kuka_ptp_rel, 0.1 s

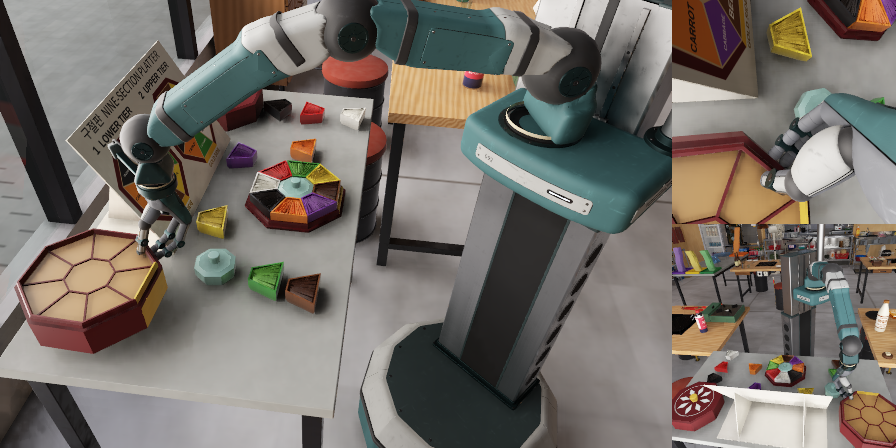R joints 36 72 53 55 150, 613 -397 98, 60 -6 -80, -80 8 -60, 13, tips 15 29 125, 22 56 125, 5 59 126. Torso joints 737. Base. Camera 851 331 793, -52 -54 -67, -74 67 3

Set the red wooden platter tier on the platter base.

PTP_REL {A1 0.00, A2 -0.06, A3 0.06, A4 -0.01, A5 0.00}
GRIP(0.0)
